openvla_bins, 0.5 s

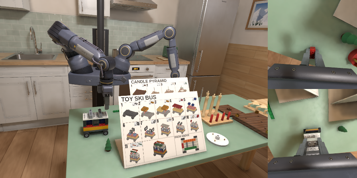R -146 87 843, -7 93 35, 28 35 -89, 30. L 304 98 1309, -7 94 34, -79 16 -60, 14. Base. Camera 1298, 6 -94 -34

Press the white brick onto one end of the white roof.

127 129 129 128 128 128 0 130 115 123 128 128 128 1 128 128 128
